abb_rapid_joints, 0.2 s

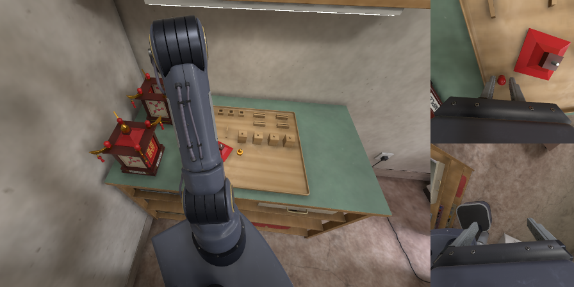R joints 28 1 1 83 -18 87 -28, 342 -463 348, 0 0 -100, 0 -100 0, 110. L joints 61 16 -11 128 -11 18 -21, 150 472 29, 0 0 -100, 66 -75 0, 31. Torso joints 480. Base. Head 62 55. Camera 5 64 723, 27 51 -82, 88 -47 0
T_ROB_R: MoveAbsJ [27.7,1.0,0.7,82.8,-17.8,87.1,-27.6], vmax, fine, tool0;
T_ROB_R: g_MoveTo 110.0;
T_ROB_L: MoveAbsJ [60.9,15.5,-11.3,128.1,-10.8,18.0,-20.5], vmax, fine, tool0;
T_ROB_L: g_MoveTo 30.5;
Set_torso [479.7];
Set_base [0.0,0.0,0.0];
Set_head [62.0,55.0];

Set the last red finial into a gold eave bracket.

T_ROB_L: MoveAbsJ [61.3,16.7,-11.1,128.0,-10.6,16.9,-20.7], vmax, fine, tool0;
